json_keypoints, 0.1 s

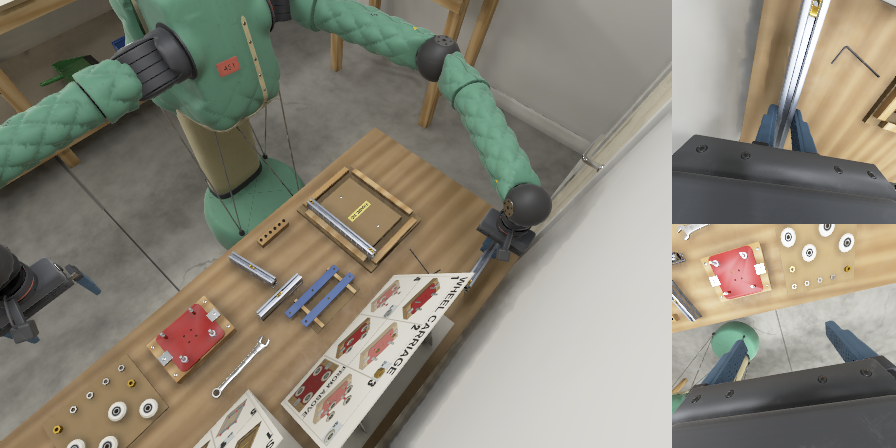R 522 -719 277, 0 0 -100, 0 -100 0, 110. L 1026 33 102, 0 0 -100, -100 -7 0, 20. Base. Camera 1018 -549 974, -32 37 -87, 74 67 2
{"right": {"points": [522.0, -718.7, 396.8, 521.8, -653.6, 276.9, 521.8, -783.6, 276.7]}, "left": {"points": [1026.5, 33.2, 222.4, 1006.6, 31.8, 102.4, 1046.3, 34.6, 102.3]}, "base": [0.0, 0.0, 0.000]}

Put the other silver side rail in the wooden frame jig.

{"right": {"points": [522.1, -718.7, 396.6, 522.0, -653.7, 276.6, 522.0, -783.7, 276.6]}, "left": {"points": [1014.0, 31.9, 224.6, 998.0, 30.1, 104.6, 1029.6, 33.9, 104.6]}, "base": [0.0, -0.1, 0.000]}
